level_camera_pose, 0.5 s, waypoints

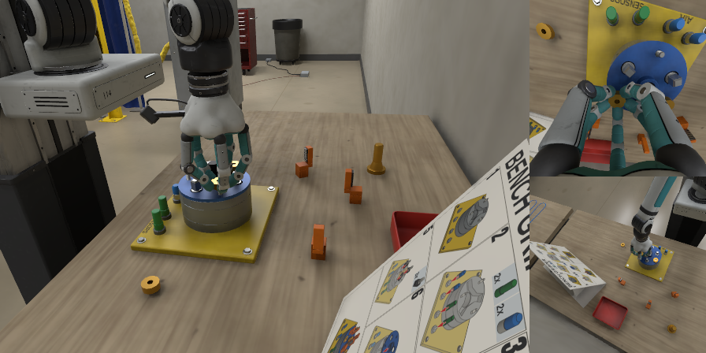R -87 282 541, 0 100 0, 81 0 59, 20, tips 0 -19 146, 17 -5 146, 10 14 146, -10 14 146, -19 -6 147. Base. Camera 392, -2 46 89, 100 4 0
R478571385500600500581500559020t500500500i500500500m500500500r500500500l500500500 B500500500

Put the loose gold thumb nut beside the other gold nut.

R468559378500600500581500559005t500511494i484504491m491488492r510488491l516505492
